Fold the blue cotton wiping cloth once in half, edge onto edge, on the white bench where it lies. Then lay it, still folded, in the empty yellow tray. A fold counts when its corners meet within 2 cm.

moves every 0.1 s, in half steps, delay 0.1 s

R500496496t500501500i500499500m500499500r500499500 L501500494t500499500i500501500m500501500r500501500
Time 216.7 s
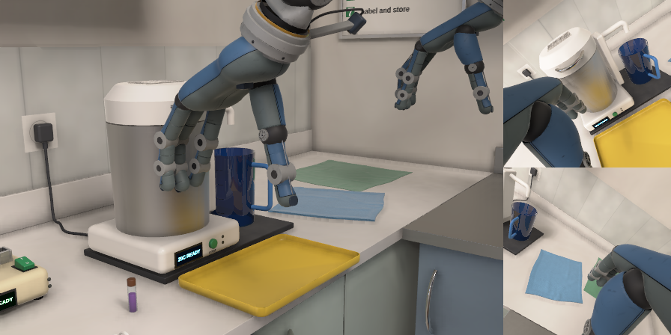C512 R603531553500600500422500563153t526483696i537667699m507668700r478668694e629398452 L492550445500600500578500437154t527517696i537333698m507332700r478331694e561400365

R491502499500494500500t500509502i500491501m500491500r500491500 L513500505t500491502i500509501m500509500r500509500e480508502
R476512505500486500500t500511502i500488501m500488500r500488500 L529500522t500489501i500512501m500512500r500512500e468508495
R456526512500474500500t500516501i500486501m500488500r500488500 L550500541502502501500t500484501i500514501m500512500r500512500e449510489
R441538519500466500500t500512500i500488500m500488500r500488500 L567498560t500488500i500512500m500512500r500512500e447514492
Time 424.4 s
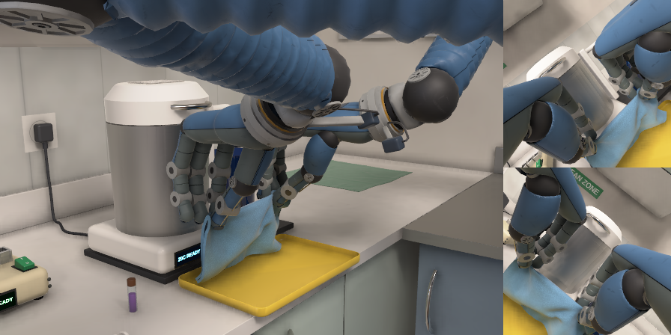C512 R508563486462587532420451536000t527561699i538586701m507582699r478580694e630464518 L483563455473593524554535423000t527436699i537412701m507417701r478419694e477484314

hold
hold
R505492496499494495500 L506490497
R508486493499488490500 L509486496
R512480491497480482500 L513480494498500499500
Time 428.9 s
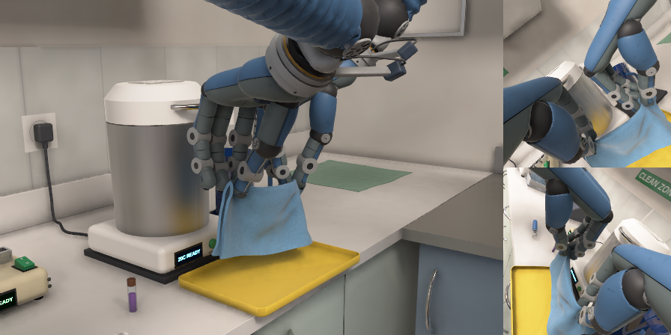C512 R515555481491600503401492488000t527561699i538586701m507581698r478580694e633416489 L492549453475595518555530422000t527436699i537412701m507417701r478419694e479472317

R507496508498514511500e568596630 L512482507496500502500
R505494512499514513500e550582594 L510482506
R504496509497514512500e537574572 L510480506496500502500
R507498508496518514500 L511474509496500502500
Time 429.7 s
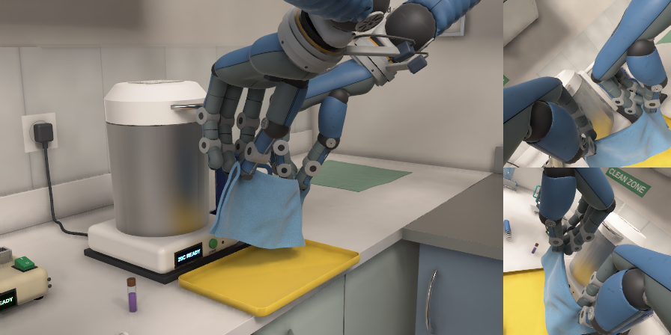C512 R517556484481598505402480509000t527561699i538586701m507581698r478580694e650442517 L495542456472595515554528421000t527436699i537412701m507417701r478419694e481467323

R507502504498518511500 L511476509
R504502500499510506500 L507484504
L503490499
hold
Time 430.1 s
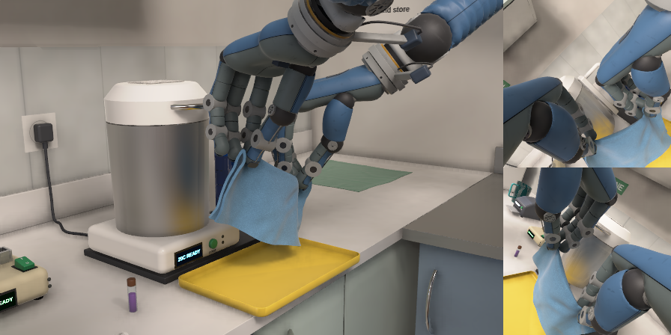C512 R517556486474596507406473522000t526561698i538586701m507582699r478580694e654451522 L497538458470595513553527420000t527436699i537412701m507417701r478419694e482464327

hold
hold
hold
hold
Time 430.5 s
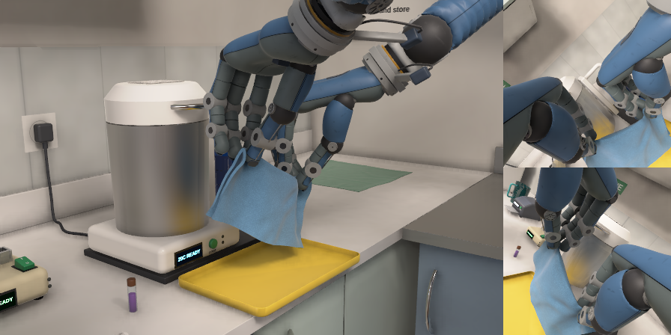C512 R517556486474596507406473521000t526561698i538586701m507582699r478580694e653451522 L497538458470595513553528420000t527436699i537412701m507417701r478419694e482464327

hold
R500498496 L500498496
hold
hold
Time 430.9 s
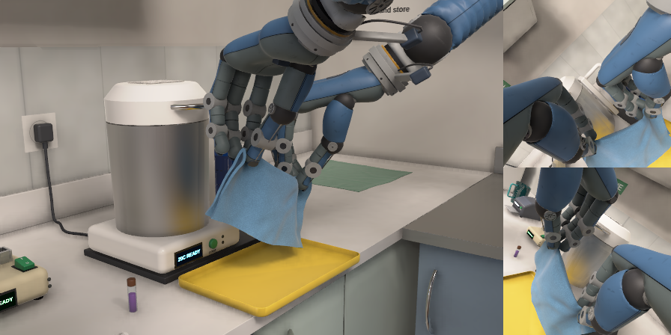C512 R517556486474596507406473521000t526561698i538586701m507582699r478580694e653451522 L497538458470595513553528420000t527436699i537412701m507417701r478419694e482464326

hold
hold
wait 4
R485496505504498505500 L489506498502500501500
R469496514510496511500 L477514500503500502500
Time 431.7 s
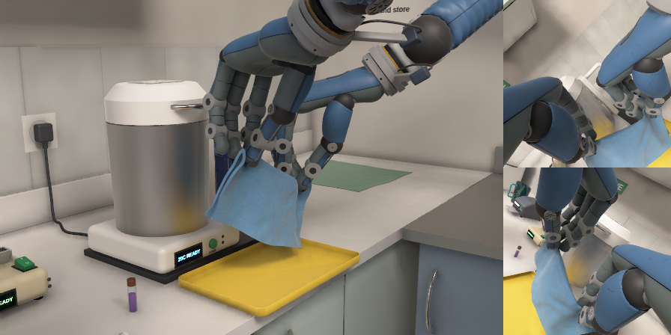C512 R517556486474596507406473521000t526561698i538586701m507582698r478580694e653451522 L497538457470595513553528420000t527436699i537412701m507417701r478419694e482464326

R450498522514492515500e473546510 L462524501504500500500
R441500526518490517500e471556513 L457528503507502500500
R445500523516490516500 L460526502507502500500
R454498519514492515500 L466522499
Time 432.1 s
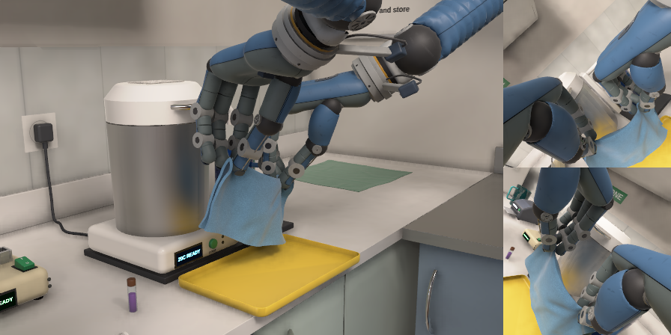C512 R508556490467593513407465515000t527561698i538586701m507582699r478580694e650455523 L491543458470594515553530420000t527436699i537412701m507417701r478419694e481467324

R472496512 L480512498504500500500
hold
hold
hold
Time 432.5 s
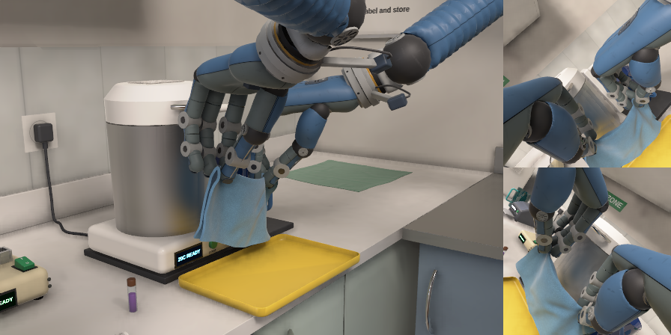C512 R503556493462591517409460510000t527561698i538586701m507582699r478580694e648460524 L487545459470594517553531421000t527436699i537412701m507417701r478419694e480470321

hold
hold
hold
hold
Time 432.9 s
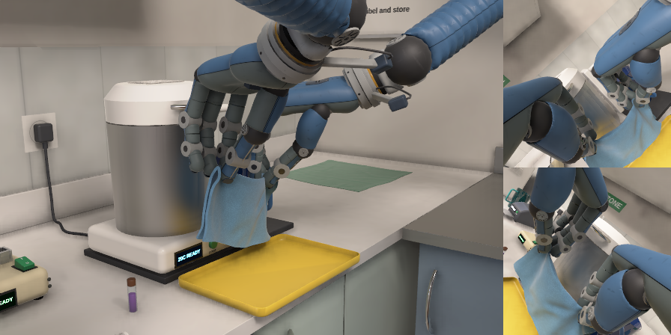C512 R503556493461591517409459510000t527561698i538586701m507582699r478580694e648461524 L487545459470594517553531421000t527436699i537412701m507417701r478419694e480470321

R501496498
hold
hold
R501496498
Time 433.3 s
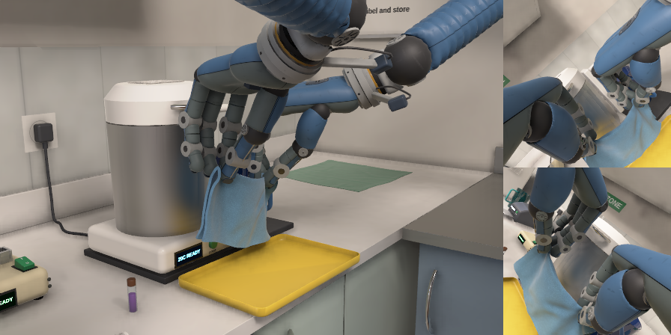C512 R503556493461591517409459510000t527561698i538586701m507582699r478580694e648461524 L488545459470594517553531421000t527436699i537412701m507417701r478419694e480470321

hold
hold
R508506493497502501500 L506504494
R518516489496506500500 L508510491
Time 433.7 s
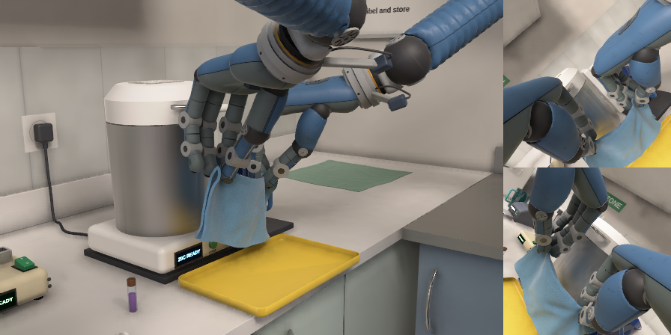C512 R503556493461591517409459510000t527561698i538586701m507582699r478580694e648461524 L488545459470594517553531421000t527436699i537412701m507417701r478419694e480470321

R529522482494510499500 L510514487
R537518476492512498500 L510514487
R540512470492512498500e500516504 L511510485
R542508467495512497500e498512503 L513508486
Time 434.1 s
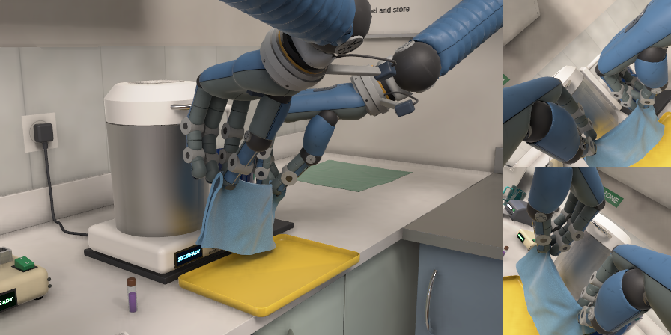C512 R508559490462591515410460517000t526561698i538586701m507582699r478580694e649463525 L489548457470594518553532421000t527436699i537412701m507417701r478419694e480471321

R540506468496510495500 L512504488
R535504472498508496500 L510502492
R524502479498504496500 L506500494
L505500496
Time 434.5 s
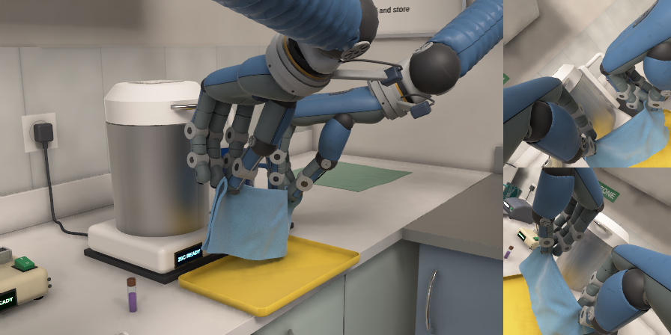C512 R514561485464592515411462524000t526561698i538586701m507582699r478580694e650464526 L490549455470594518553532421000t527436699i537412701m507417701r478419694e479472320

R505498496
hold
hold
hold
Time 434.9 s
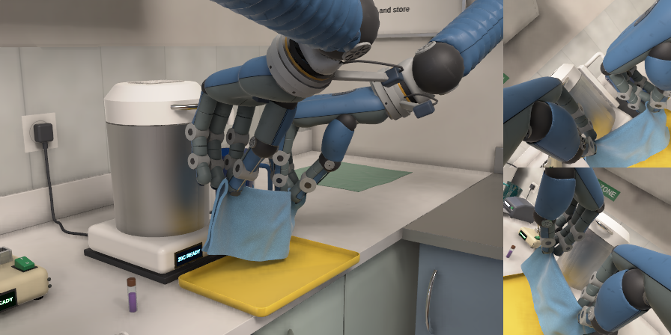C512 R515561485465593514410463524000t526561698i538586701m507582699r478580694e650464526 L490549455470594517553531421000t527436699i537412701m507417701r478419694e479472320

hold
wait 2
R498486503500498500500 L503478502499500502500e500500507
R492476509500496500500 L506462506
R479474525501490503500 L508454514498500503500
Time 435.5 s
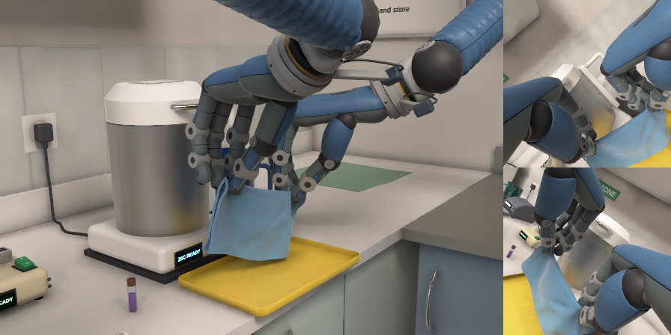C512 R514560485465593514410463523000t526561698i538586701m507582699r478580694e651463525 L491547456469594517552532421000t527436699i537412701m507417701r478419694e479471320

R465480535502484504500 L508460518496500502500
R458490540504482505500 L504474521495500504500
R458496540504484505500e497520505 L501484519
R471498525e495518504
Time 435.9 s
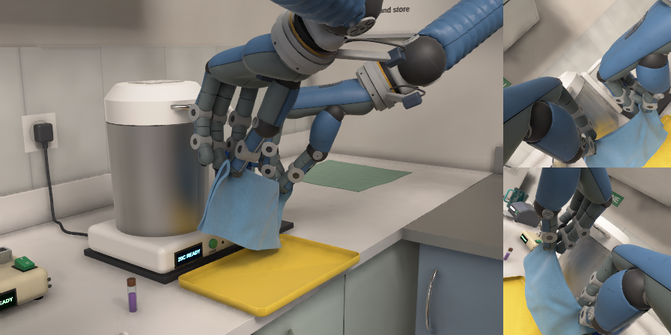C512 R508558491463592512409461514000t527561698i538586701m507582699r478580694e652461525 L491542459468594515552530420000t527436699i537412701m507417701r478419694e481467325

R487496514
hold
hold
R502496497501500503500
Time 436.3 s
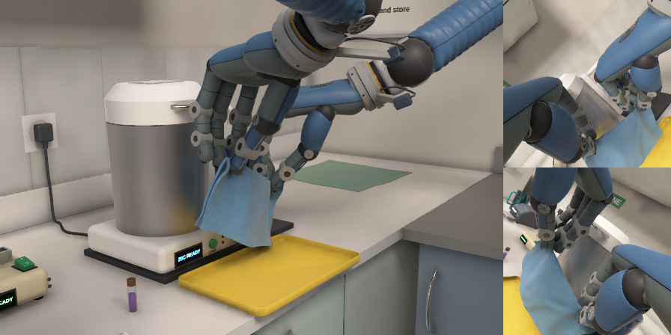C512 R506558493462592512409461512000t527561698i538586701m507582699r478580694e652462526 L491542460468593515552531420000t527436699i537412701m507417701r478419694e481467325

hold
hold
hold
hold
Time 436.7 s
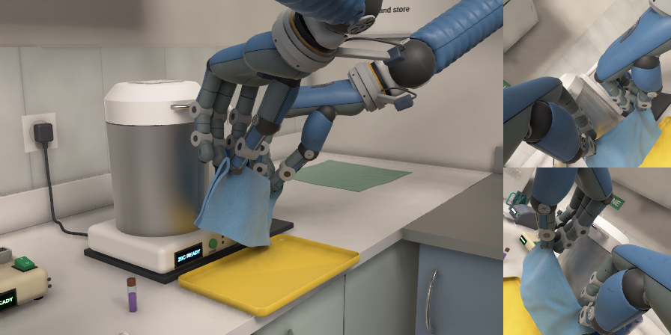C512 R506558493461591512409460512000t527561698i538586701m507582699r478580694e652463526 L491542460468593515552531420000t527436699i537412701m507417701r478419694e481467325

hold
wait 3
R520502482497508501500 L503502490
R539506465495514501500 L506506482
R560510445492522502500 L512512475
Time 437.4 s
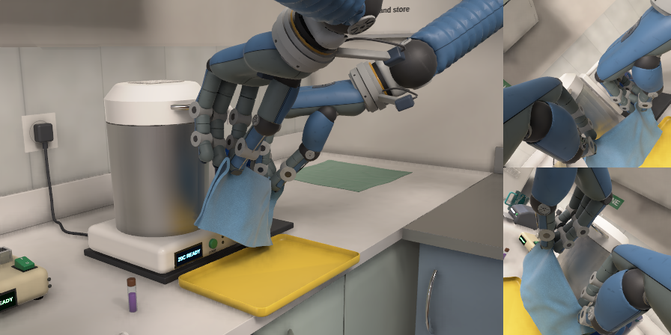C512 R507558492461591512410460514000t527561698i538586701m507582699r478580694e652463526 L491542459468593515552531420000t527436699i537412701m507417701r478419694e481467325

R567512437493524500500e491524504 L517512471
R552510451e487518502 L516510477
R529506470
R511502490499502497500
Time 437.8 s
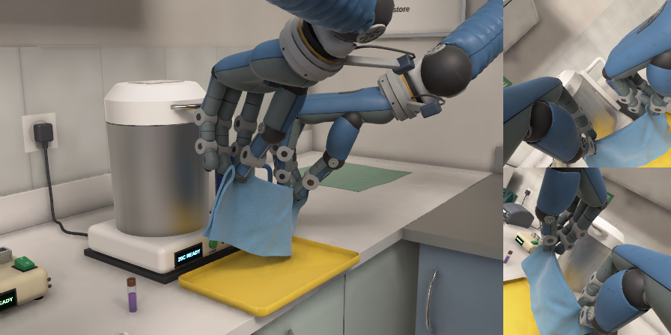C512 R516560484461591513413459526000t526561698i538586701m507582699r478580694e653467527 L493544455467593516552531420000t527436699i537412701m507417701r478419694e480469323

R502500497
hold
hold
hold
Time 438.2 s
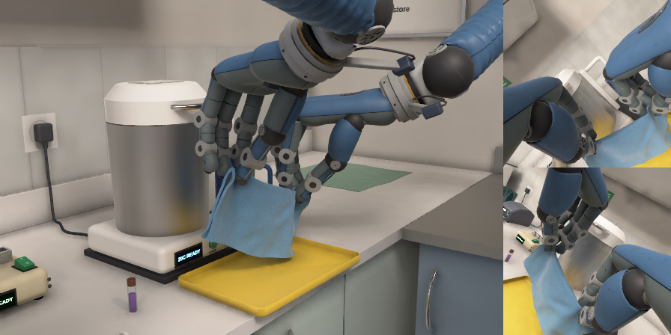C512 R517560483462592513412460527000t526561698i538586701m507582699r478580694e653467527 L493545455468593515552531420000t527436699i537412701m507417701r478419694e480468323

L504496498
R502498497 L504496498
hold
hold
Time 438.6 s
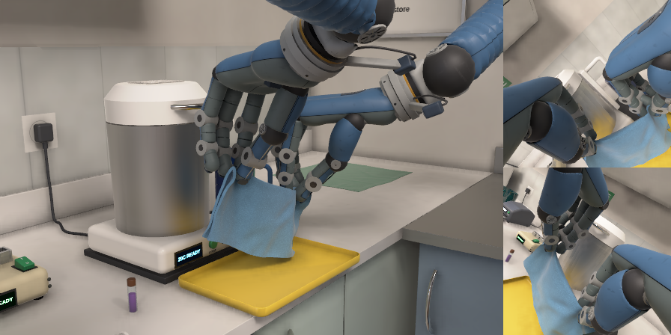C512 R517560483462592513412460527000t526561698i538586701m507582699r478580694e653467527 L494545455468593515552531420000t527436699i537412701m507417701r478419694e480468323

hold
hold
hold
hold
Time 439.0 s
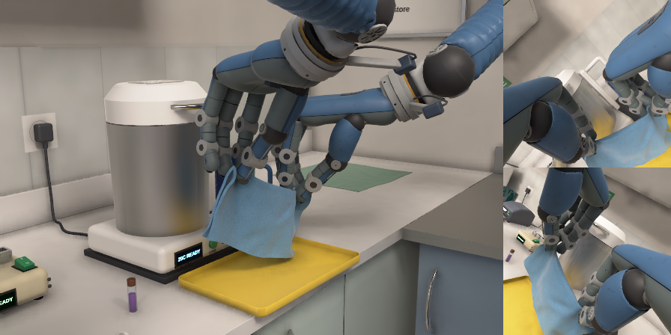C512 R517560483462592513412460527000t526561698i538586701m507582699r478580694e653467527 L494545455468593515552531420000t527436699i537412701m507417701r478419694e480468323

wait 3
R501494498 L501494498
R497482501500498500500 L499484497
R492470507502494501500 L498476496
R478464515505488503500 L496472500500498500500
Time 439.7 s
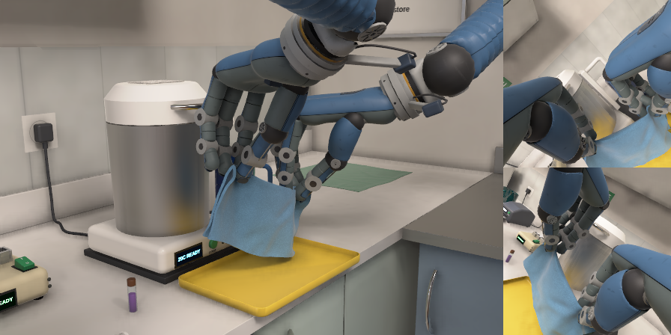C512 R516559483462592513412460526000t526561698i538586701m507582699r478580694e653466527 L493543455467593515552531420000t527436699i537412701m507417701r478419694e481467322

R465470524509484505500 L495476504501496498500
R451480532512482507500e496504500 L494482510503494499500
R447490536512480507500e490514501 L495490513503494499500
R444494537515480506500e485524503 L494492515503494499500
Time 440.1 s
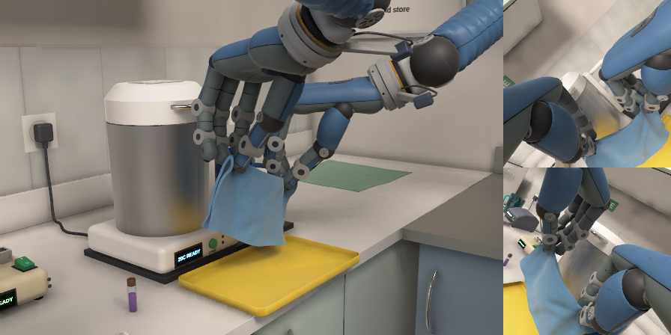C512 R509555488459590514411457514000t526561698i538586701m507582699r478580694e654464527 L492540456468594515554531422000t527436699i537412701m507417701r478419694e481466324

R445496535514480508500e485522503 L495494513502494501500
R451496532514482508500e485524503 L496494511502494501500
R460496525511484509500 L499496506
R475496515508490507500 L500494504
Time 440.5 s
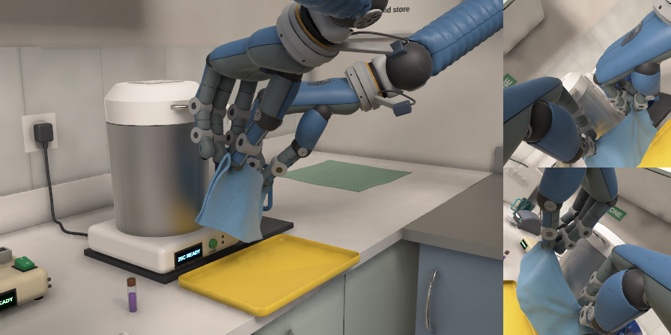C512 R501555494455588516411454502000t527562698i538586701m507582699r478580694e652465527 L491540459467593514557531424000t527436699i537412701m507417701r478419694e481466326

L502494501502498501500
hold
hold
hold
